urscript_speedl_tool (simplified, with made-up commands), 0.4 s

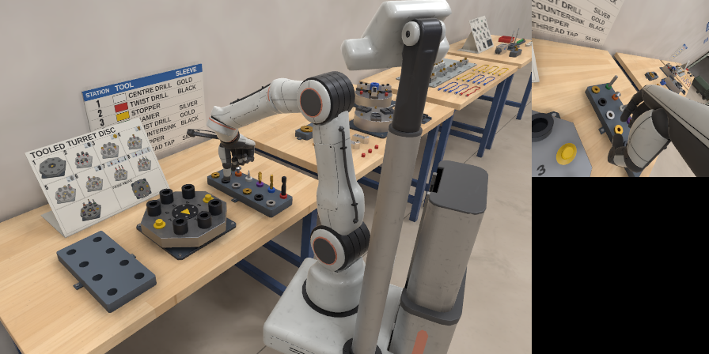R -115 720 1273, 1 100 -1, 20 1 98, 17, tips 24 39 154, 24 94 157, 9 62 105, -14 58 90, -30 54 82. Base. Camera 855, 0 50 87, 100 -1 0

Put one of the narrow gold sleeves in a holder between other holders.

speedl(in_tool([-0.094, 0.103, -0.016, 0.00, 0.00, 0.00]), a=5)
rq_move(222)
set_thumb([0.000, 0.000, 0.000])
set_index([0.000, 0.000, 0.000])
set_middle([0.000, 0.000, 0.000])
set_ring([0.000, 0.000, 0.008])
set_little([0.000, 0.001, 0.004])
set_base([0.000, 0.000, 0.000])
